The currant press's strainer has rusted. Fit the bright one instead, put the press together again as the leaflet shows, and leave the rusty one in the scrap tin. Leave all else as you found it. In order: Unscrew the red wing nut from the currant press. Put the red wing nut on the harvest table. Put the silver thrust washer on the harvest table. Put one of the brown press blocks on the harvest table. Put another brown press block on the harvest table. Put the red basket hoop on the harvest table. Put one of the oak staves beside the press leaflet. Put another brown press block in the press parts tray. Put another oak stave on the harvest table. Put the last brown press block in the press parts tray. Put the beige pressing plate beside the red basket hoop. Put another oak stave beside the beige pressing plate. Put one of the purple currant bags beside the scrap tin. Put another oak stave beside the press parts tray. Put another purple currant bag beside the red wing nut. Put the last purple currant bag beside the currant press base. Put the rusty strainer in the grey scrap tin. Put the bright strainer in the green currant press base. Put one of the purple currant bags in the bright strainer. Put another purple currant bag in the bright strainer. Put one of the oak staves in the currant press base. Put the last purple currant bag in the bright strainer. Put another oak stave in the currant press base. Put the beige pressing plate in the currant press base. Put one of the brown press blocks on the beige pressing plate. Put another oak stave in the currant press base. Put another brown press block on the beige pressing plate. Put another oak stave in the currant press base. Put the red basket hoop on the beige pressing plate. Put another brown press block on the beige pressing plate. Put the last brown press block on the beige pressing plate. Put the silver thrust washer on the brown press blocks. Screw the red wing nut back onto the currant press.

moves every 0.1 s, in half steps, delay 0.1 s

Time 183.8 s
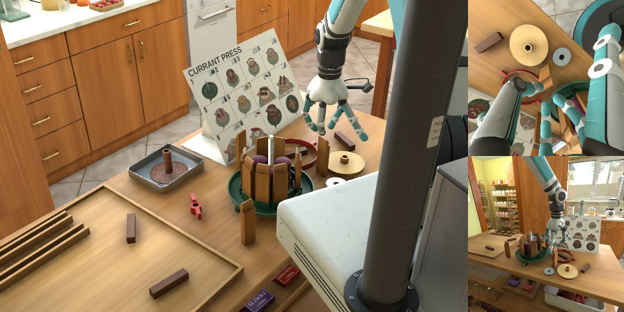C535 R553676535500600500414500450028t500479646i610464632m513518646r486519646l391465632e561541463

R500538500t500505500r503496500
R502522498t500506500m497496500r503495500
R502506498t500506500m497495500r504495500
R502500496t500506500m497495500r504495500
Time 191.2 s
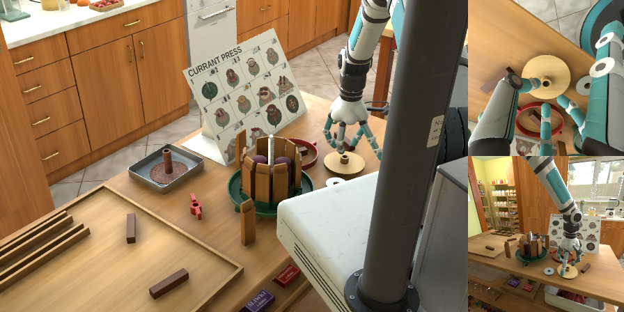C535 R571696546500600500409500459041t500472647i611464631m517523646r484522647l392465633e570559476

hold
R502510498
R504530498
R504542498t500504500i502500498m498498500r502497500
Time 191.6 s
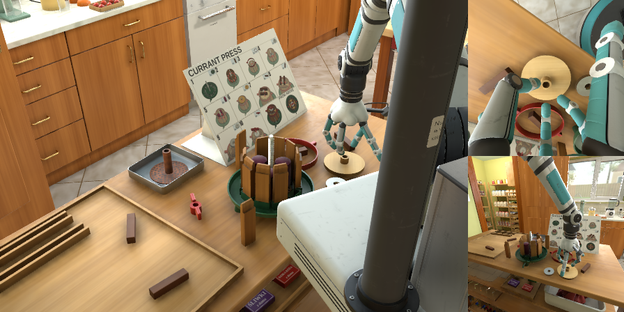C535 R571698546500600500409500459041t500472647i611464631m517523646r484522647l392465633e570559477

R502544500t500505500m497496500r503496500
R502534498t500505500r503496500
R502516498t500505500i502499498m497496500r503495500
R500502498t500505500m497496500r503495500
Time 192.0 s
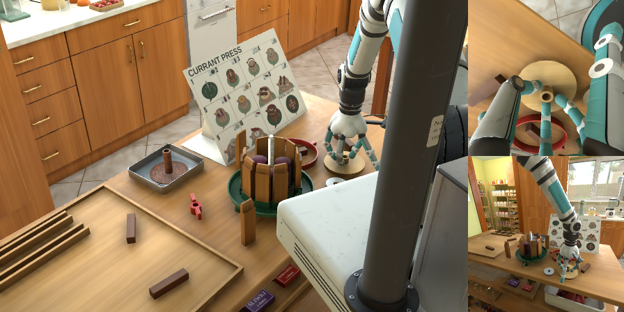C535 R571707546500600500409500459031t500477647i610464632m514520646r486519647l392465633e570566480

R500500498t500505500m497496500r503495500
Rt500505500m497496500r504495500
Rt500505500m497496500r504495500
Rt500500499m497496500r501499499
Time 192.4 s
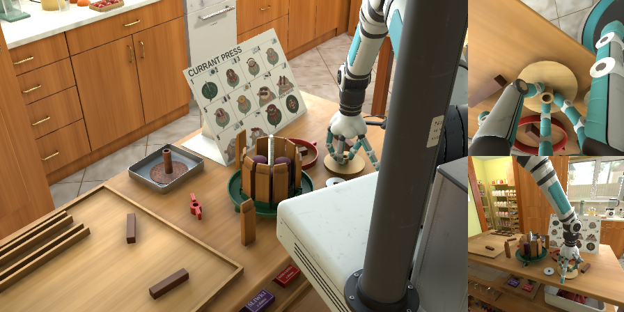C535 R571707546500600500409500459021t500482647i611464631m511516647r489514648l392465633e570567480

Rt500505497m498497498r504496497
Rt500511494i499501501m495493495r507491494l498499498
Rt500516492i495502504m493490493r510488492l502500501
Rt500512494i493502506m494492495r508490494l505501504
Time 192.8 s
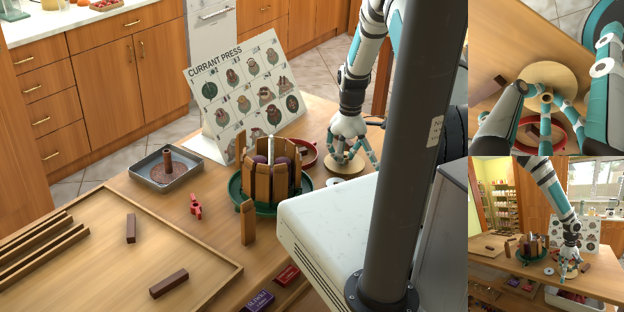C535 R571707546500600500409500460018t500483647i610464632m511515647r490513647l392465634e570567480

R498496498i494502505l505502504
Ri496501503l503501502
Ri497501502l502501501
hold
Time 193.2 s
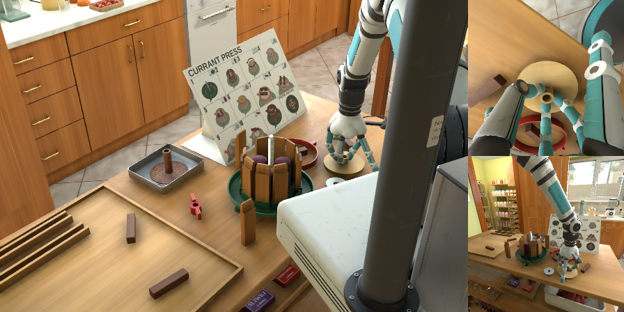C535 R571707546500600500409500459018t500484647i601467639m511514647r490513647l402468641e570567480

hold
R500476498i497501502m493493495l497499498
R498452496
R486424488500504500500
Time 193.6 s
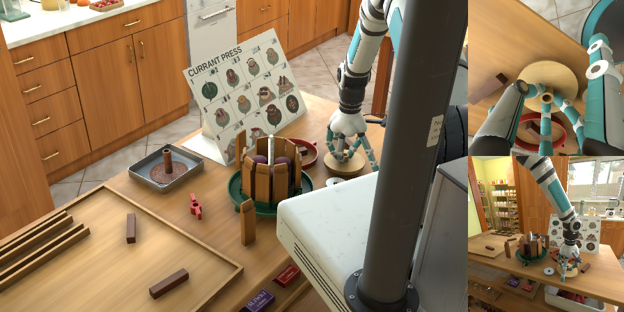C535 R571704546500600500409500459018t500484647i599468640m511514647r490513647l404469643e570565479

R469406475500508500500t500512494i498501501m492492494r507489493
R455396467500510500500t500513492m491491493r508488492
R445396462498512500500t500515491i498501501m491490492r509487491
R439398458498514500500t500516491i497501502m491489492r510487491
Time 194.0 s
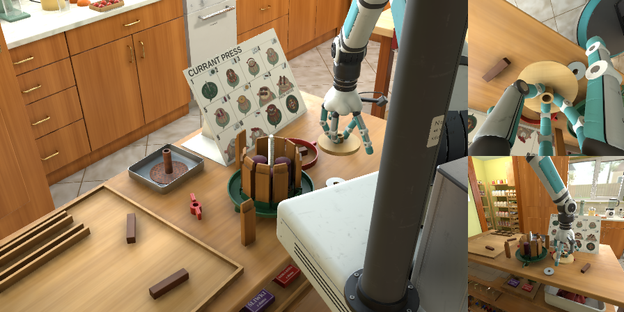C535 R563683541500600500406500465018t500484646i596469642m510514646r490513647l403468642e567550471

R435402454500516500500i497501502
R428406450498518500500
R422408446498518502500
R416418443498520502500
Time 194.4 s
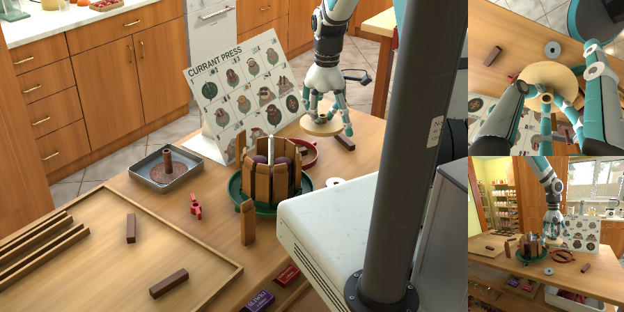C535 R548662531500600500403500477017t500484646i594470644m511514646r490513647l403468642e561534456

R412430439498522500500
R406446435498522500500
R406464435498522500500
R418488442498520502500
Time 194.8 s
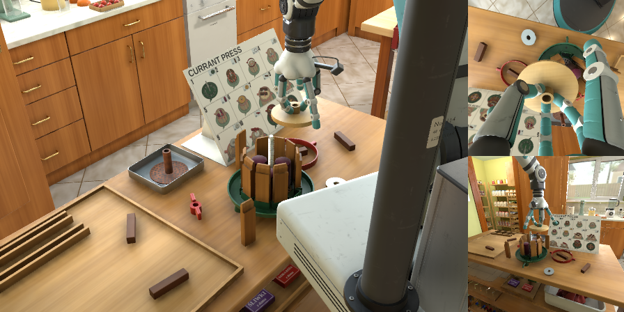C535 R528649517500600501400500494017t500484646i593470644m511514646r490513647l403468642e555524442

R435512454498516502500
R461530471498510502500t500515491i501500499m490490492
R486534488500504502500
R500522496i500500499
